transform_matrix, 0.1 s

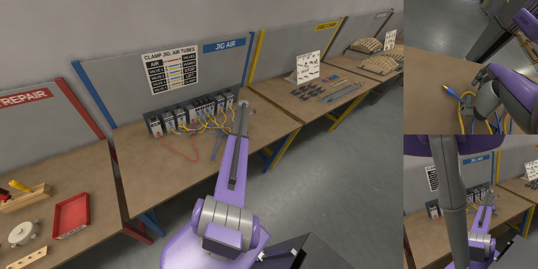R 366 -597 43, 4 -13 -99, -74 67 -12, 11, tips 18 26 104, 18 69 105, 6 36 87, -9 32 79, -18 32 71. Base. Camera 16 117 838, 51 -45 -73, -66 -75 0
matrix: -0.676 -0.736 0.042 0.366 -0.733 0.666 -0.134 -0.597 0.071 -0.121 -0.990 0.043; gripper: 0.011; thumb: 0.018 0.026 0.104; index: 0.018 0.069 0.105; middle: 0.006 0.036 0.087; ring: -0.009 0.032 0.079; little: -0.018 0.032 0.071
base: 0.000 0.000 0.000

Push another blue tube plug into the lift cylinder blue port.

matrix: -0.695 -0.719 0.031 0.359 -0.717 0.688 -0.116 -0.612 0.062 -0.103 -0.993 0.027; thumb: 0.017 0.026 0.104; ring: -0.009 0.032 0.078
